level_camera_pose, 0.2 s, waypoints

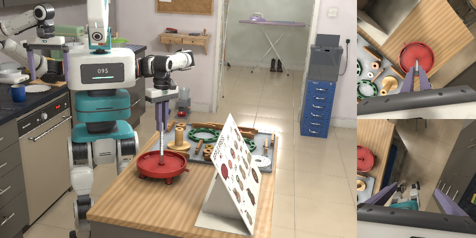R -512 419 1555, 0 100 0, -100 0 7, 128. L -54 589 1462, 0 100 0, -79 0 -62, 15. Base. Camera 1679, 1 35 94, 100 -2 0
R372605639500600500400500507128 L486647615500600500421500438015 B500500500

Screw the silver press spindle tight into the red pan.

L486647615500600500402500481030
